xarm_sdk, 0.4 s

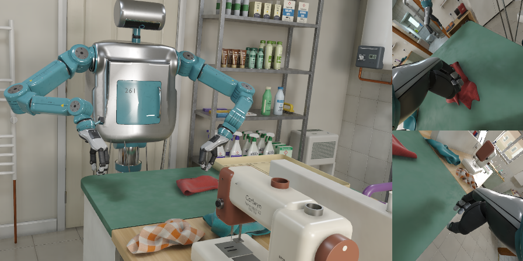R 463 -249 958, 0 0 -100, 96 29 0, 36, tips 15 21 124, 21 72 126, 4 72 126. L 422 202 919, 0 0 -100, -18 98 0, 0, tips 12 -48 118, 21 -51 120, 3 -63 123. Base. Camera 1829 -558 1417, -88 43 -21, 43 90 7
right.set_servo_cartesian([463.4, -248.9, 957.5, 180.0, -0.1, 106.7])
right.set_gripper_position(314)
right.move_thumb(14.9, 21.5, 124.4)
right.move_index(21.4, 71.7, 125.5)
right.move_middle(3.9, 72.3, 125.5)
left.set_servo_cartesian([421.6, 202.0, 919.3, -179.8, -0.1, -169.6])
left.set_gripper_position(0)
left.move_thumb(11.6, -48.1, 118.0)
left.move_index(21.0, -51.2, 120.5)
left.move_middle(3.5, -62.5, 123.3)
base.move(0.0, 0.0, 0.0)

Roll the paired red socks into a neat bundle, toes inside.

right.set_gripper_position(313)
right.move_thumb(14.9, 21.1, 124.6)
right.move_index(21.3, 72.3, 125.5)
right.move_middle(3.8, 72.2, 125.0)
left.set_servo_cartesian([421.8, 202.0, 906.3, -179.9, 0.0, -169.6])
left.set_gripper_position(288)
left.move_thumb(15.2, -23.1, 124.0)
left.move_index(21.1, -70.9, 124.9)
left.move_middle(3.5, -70.9, 125.6)
base.move(0.0, 0.2, 0.0)
